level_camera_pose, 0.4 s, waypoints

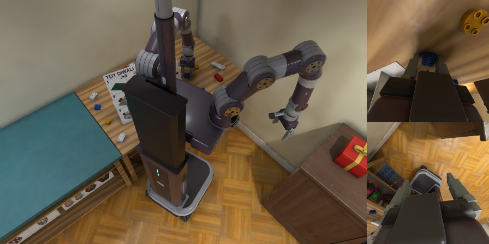R 498 1014 625, 0 100 0, 26 0 -97, 94. L 26 1127 1126, -3 98 -17, 98 0 -18, 45. Base. Camera 1148, 0 83 55, 100 0 0
R625754406500600500526500403094 L507782532497598483598500482045 B500500500

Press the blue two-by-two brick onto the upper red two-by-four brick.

R624754406500600500526500403094 L506782531496598483598500482021
